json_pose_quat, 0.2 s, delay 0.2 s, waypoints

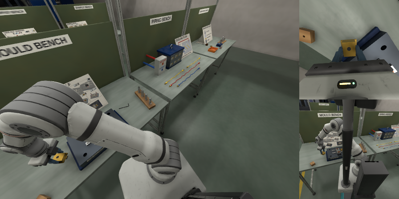R 362 485 96, 0 1 -100, 92 -39 0, 40. Base. Head -29 47. Camera -6 112 714, 60 -33 -73, -48 -88 0
{"arm": {"position": [0.362, 0.485, 0.096], "rotation": [0.003, -0.835, -0.551, -0.002], "gripper": 0.040}, "base": [0.000, 0.000, 0.000], "head": [-0.501, 0.818]}

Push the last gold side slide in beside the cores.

{"arm": {"position": [0.373, 0.457, 0.105], "rotation": [0.004, -0.761, -0.648, -0.001], "gripper": 0.000}, "base": [0.000, 0.000, -0.001], "head": [-0.500, 0.820]}
